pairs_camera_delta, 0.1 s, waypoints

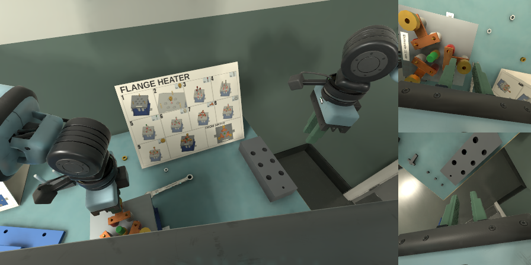R 278 4 467, 1 64 77, 17 -76 63, 23. L -198 161 442, -9 66 74, -33 -72 61, 32. Base. Head -7 50. Camera 614, 0 -64 -77

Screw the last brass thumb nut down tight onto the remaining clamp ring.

R: position x=+0 y=+0 z=+0 rotation rx=-0.6 ry=-0.4 rz=+0.4 | L: position x=+0 y=+0 z=+0 rotation rx=+0.5 ry=-17.2 rz=-21.5 grip=+1 | base forward=-1 left=+1 turn_left=+0.0 | head pan=-0.2 tilt=-0.3
